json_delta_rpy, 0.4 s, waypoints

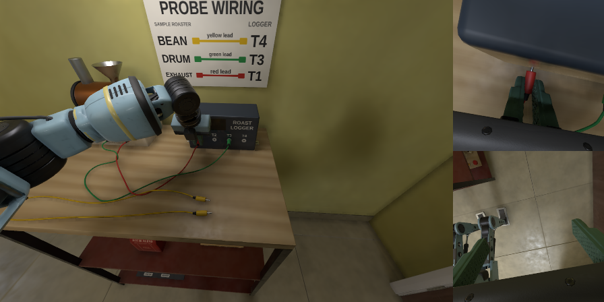R 277 -439 191, 0 0 -100, 0 -100 0, 110. L 655 141 60, 37 0 -93, 1 -100 0, 12. Base. Head 4 40. Camera 222 6 390, 76 6 -65, 7 -100 0

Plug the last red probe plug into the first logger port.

{"right": {"position": {"x": 0.6, "y": 0.1, "z": -0.2}}, "left": {"position": {"x": 13.1, "y": 0.5, "z": -0.9}, "rotation": {"roll": 0.0, "pitch": -0.3, "yaw": 0.1}, "grip": 0.00}, "base": {"forward": 0.2, "left": 0.0, "turn_left": 0.0}}
